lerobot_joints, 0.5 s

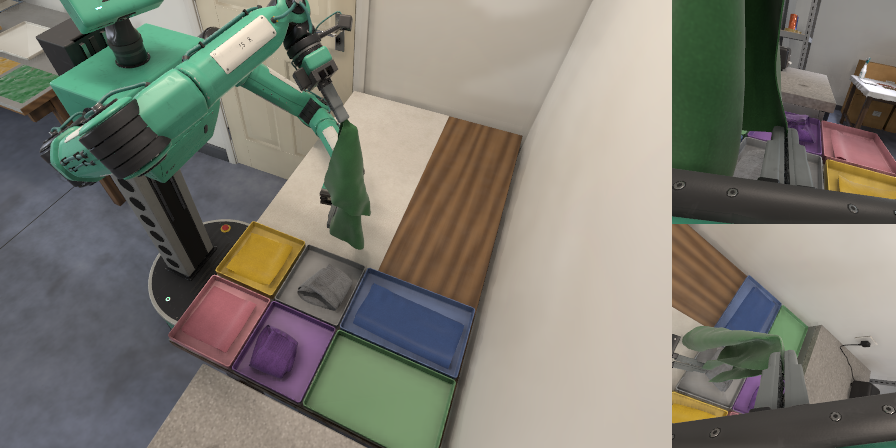R joints 124 12 -90 91 78 -102 24, 622 -12 526, 67 -25 -70, 49 -56 67, 3. L joints 38 31 -50 99 117 -35 -66, 602 -21 176, 18 -98 -6, -98 -19 0, 2. Torso joints 622. Base. Camera 893 -606 1013, -26 55 -79, 90 43 0
{"right_j1.pos": 124.3, "right_j2.pos": 12.5, "right_j3.pos": -90.0, "right_j4.pos": 91.4, "right_j5.pos": 77.5, "right_j6.pos": -102.5, "right_j7.pos": 24.5, "right_grip.pos": 3, "left_j1.pos": 38.2, "left_j2.pos": 31.2, "left_j3.pos": -49.7, "left_j4.pos": 98.5, "left_j5.pos": 116.7, "left_j6.pos": -34.7, "left_j7.pos": -66.3, "left_grip.pos": 2, "t1.pos": 622.1, "forward.pos": 0.0, "left.pos": 0.0, "turn_left.pos": 0.0}

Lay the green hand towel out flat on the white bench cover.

{"right_j1.pos": 124.2, "right_j2.pos": 12.4, "right_j3.pos": -90.1, "right_j4.pos": 91.3, "right_j5.pos": 77.4, "right_j6.pos": -102.3, "right_j7.pos": 24.4, "right_grip.pos": 0, "left_j1.pos": 38.2, "left_j2.pos": 31.1, "left_j3.pos": -49.6, "left_j4.pos": 98.3, "left_j5.pos": 116.7, "left_j6.pos": -34.8, "left_j7.pos": -66.4, "left_grip.pos": 0, "t1.pos": 622.1, "forward.pos": -95.2, "left.pos": 54.4, "turn_left.pos": -0.1}
